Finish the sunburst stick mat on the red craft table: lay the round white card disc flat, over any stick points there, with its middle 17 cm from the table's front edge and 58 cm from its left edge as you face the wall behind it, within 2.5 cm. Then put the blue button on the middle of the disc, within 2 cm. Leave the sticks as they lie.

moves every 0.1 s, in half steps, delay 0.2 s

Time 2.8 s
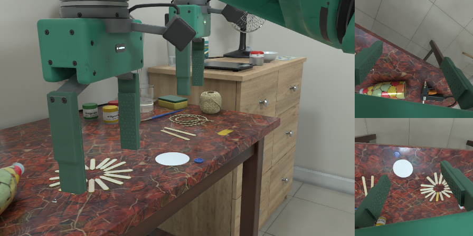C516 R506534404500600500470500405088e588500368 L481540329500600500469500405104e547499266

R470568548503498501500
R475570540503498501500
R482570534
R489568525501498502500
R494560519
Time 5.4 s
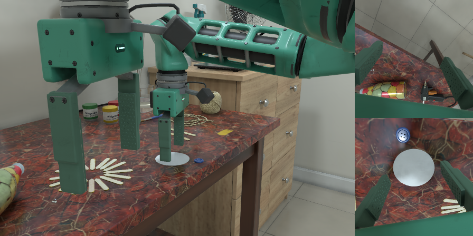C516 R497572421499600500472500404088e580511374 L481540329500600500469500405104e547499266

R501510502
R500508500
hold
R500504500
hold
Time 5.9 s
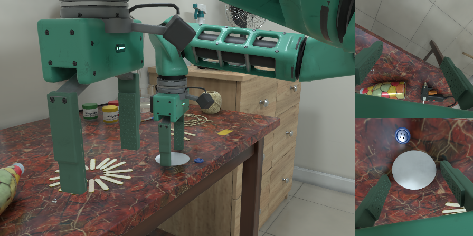C516 R497574421499600500472500404088e580512375 L481540329500600500469500405104e547499266

R500504500
hold
R500504500
R500504500
hold
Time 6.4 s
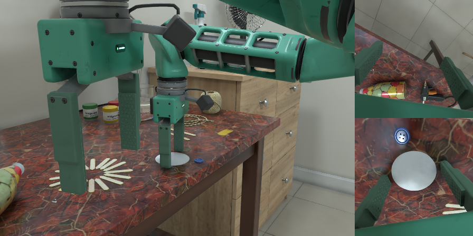C516 R497575421499600500472500404088e580512375 L481540329500600500469500405104e547499266

R500504500
hold
R500500500
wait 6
R500502500
hold
R500504500
R500506500500500500485
hold
hold
R500504500
hold
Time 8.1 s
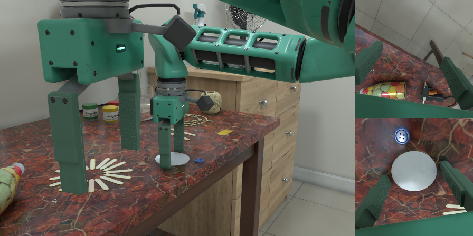C516 R497575421499600500472500404088e579512375 L481540329500600500469500405104e547499266

hold
hold
R500502500
hold
R500504500
R500506500
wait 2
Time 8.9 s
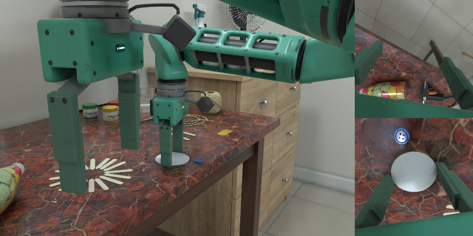C516 R497576421499600500472500404075e580512375 L481540329500600500469500405104e547499266

hold
R500502500
hold
R501500502
R500498500
R500494500
R499492498
R500488500
R500486500
R500486500
R500490500
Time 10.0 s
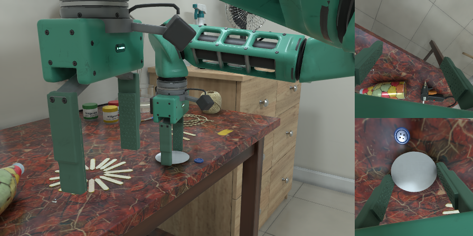C516 R497574421499600500472500404075e580512375 L481540329500600500469500405104e547499266

hold
hold
hold
R497498499
R494496496
R487494494
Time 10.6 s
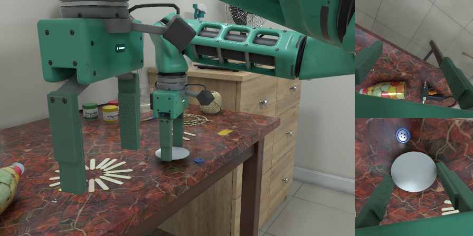C516 R497572421499600500472500404075e580511374 L481540329500600500469500405104e547499266

R480492492
R471492489
R463494483
R457496479
R452496476
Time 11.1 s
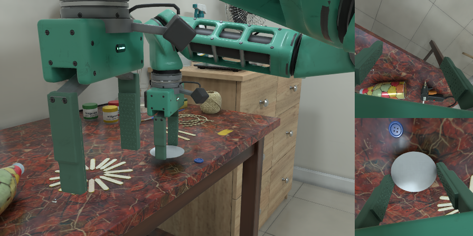C516 R493571419499600500472500404075e576510375 L481540329500600500469500405104e547499266

R447494475500498500500
R445494474
R442496473
R442498471
R442500471500500500500
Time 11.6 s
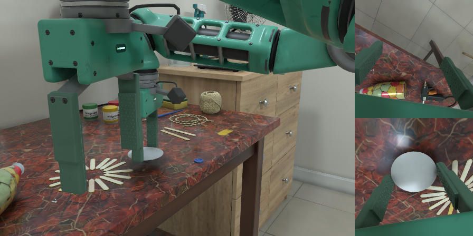C516 R480569413499600500473500404075e566508377 L481540329500600500469500405104e547499266

R442500473
R445502474
R450504477
R454508477
R461508479
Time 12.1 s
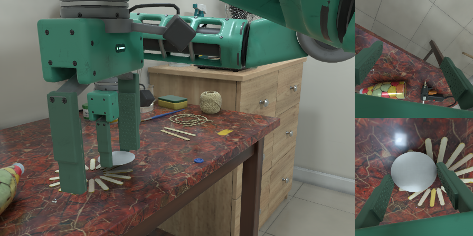C516 R468570407500600500473500404075e557504378 L481540329500600500469500405104e547499266

R469508483
R477508489
R485508492
R490506495
R495504497
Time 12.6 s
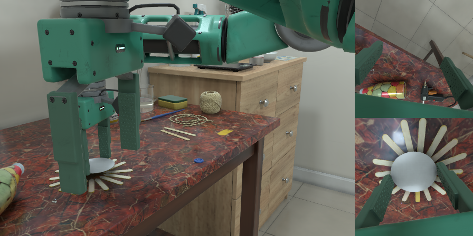C516 R459572403500600500473500404075e549501378 L481540329500600500469500405104e547499266

hold
hold
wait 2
R500504500
R500506500
R500508500
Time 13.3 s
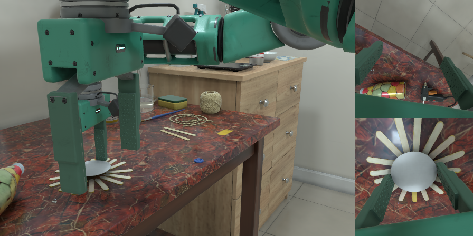C516 R457573402499600500473500404075e548500378 L481540329500600500469500405104e547499266

R500506500
R500506500
R500504500
R500504500
hold
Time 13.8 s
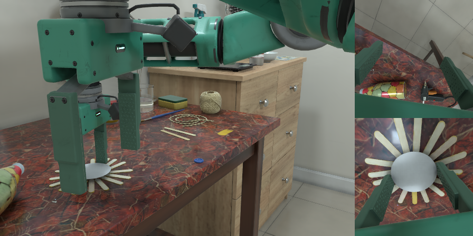C516 R457574402499600500473500404075e547500378 L481540329500600500469500405104e547499266

hold
hold
R500500500500500500508
hold
hold
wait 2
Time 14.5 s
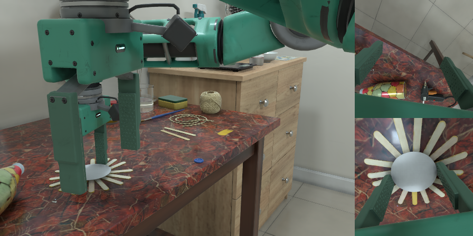C516 R457574402499600500473500404077e547500378 L481540329500600500469500405104e547499266

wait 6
R500496500
R500492500
R498484501
R498478501
R500472500
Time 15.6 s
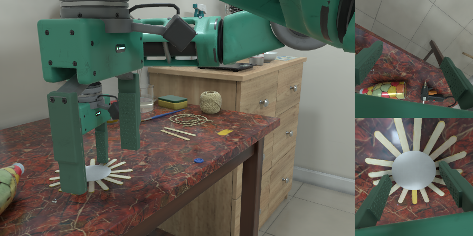C516 R457573402499600500473500404083e547500378 L481540329500600500469500405104e547499266

R502474499
R502482499
hold
hold
hold
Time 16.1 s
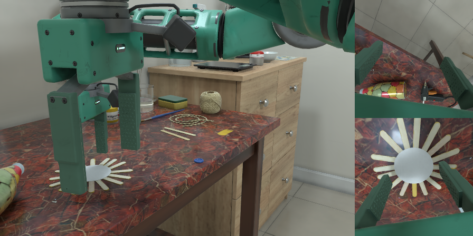C516 R457568402499600500473500404083e548500377 L481540329500600500469500405104e547499266

R505498503500500500460
R512498504500500500460
R524496509500500500460
R535494511
R547492516500500500460
R557490519499500498461
R566492522
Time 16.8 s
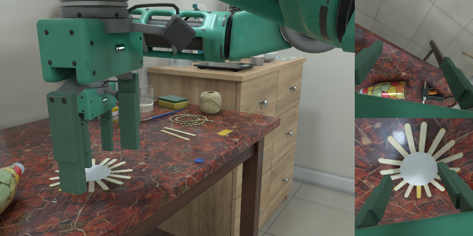C516 R461567404499600500473500404074e552502377 L481540329500600500469500405104e547499266

R575494523
R584498523500500500500e571518491 Le500502500
R590500523
R590502523
R586504524
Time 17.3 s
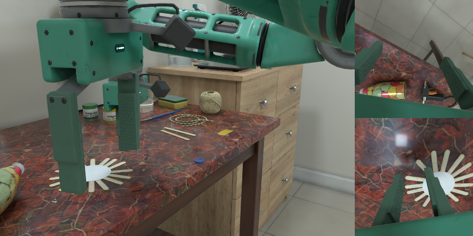C516 R480565409499600500473500404035e570508375 L481540329500600500469500405104e546499266

R582506525
R578510525
R575516521
R565520518
R551522514
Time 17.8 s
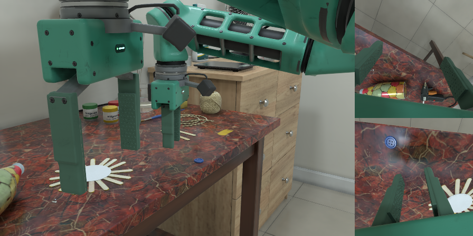C516 R501567415499600500473500404035e586511371 L481540329500600500469500405104e546499266

R537522511
R523520507
R514516504
hold
hold
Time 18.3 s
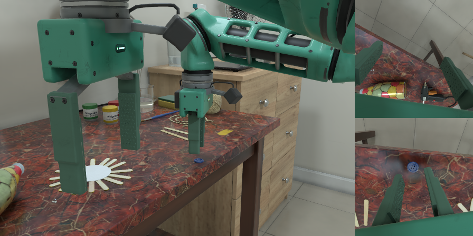C516 R511571417499600500473500404035e591513368 L481540329500600500469500405104e547499266

hold
hold
R500504500
R499506498
R499508498
R500508500
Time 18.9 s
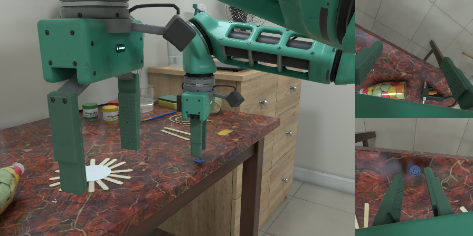C516 R512573418499600500473500404035e592513368 L481540329500600500469500405104e547499266

R500508500
R500506500
R497504499
R498504501
R500504500
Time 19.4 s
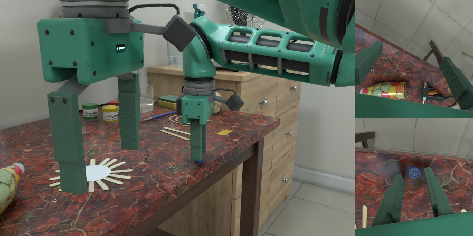C516 R512574417499600500473500404035e592513368 L481540329500600500469500405104e547499266

hold
hold
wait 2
R502502499500500500483
hold
hold
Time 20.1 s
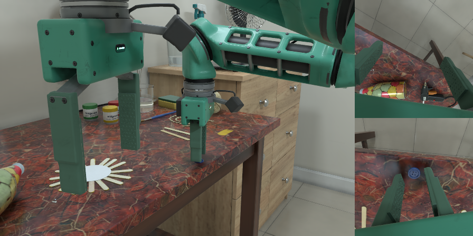C516 R511575417499600500473500404035e592514368 L481540329500600500469500405104e547499266

hold
hold
hold
hold
hold
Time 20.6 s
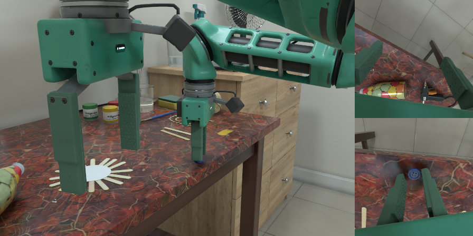C516 R512575417499600500473500404022e592514368 L481540329500600500469500405104e547499266

R501500502500500500510
hold
hold
hold
hold
hold
